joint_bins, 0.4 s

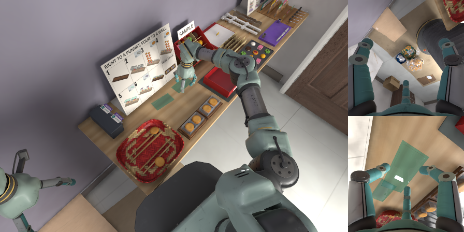R joints 93 42 -115 55 -100 86 -23, 604 -422 56, 0 0 -100, -99 -14 0, 69, tips 0 -47 147, 33 22 146, -33 23 146. L joints 121 61 -96 120 -111 126 -75, 378 303 294, 0 0 -100, 0 -100 0, 142, tips 0 82 147, 71 -41 147, -71 -41 147. Torso joints 297. Base. Camera 109 100 873, 38 -37 -85, -63 -77 5

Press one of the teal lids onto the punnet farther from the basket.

149 167 121 196 111 130 155 96 128 128 128 128 128 128 128 128 128 128 128 128 128 128 128 128 255 128 128 128 128 128 128 128 128 128 128 128 128 128
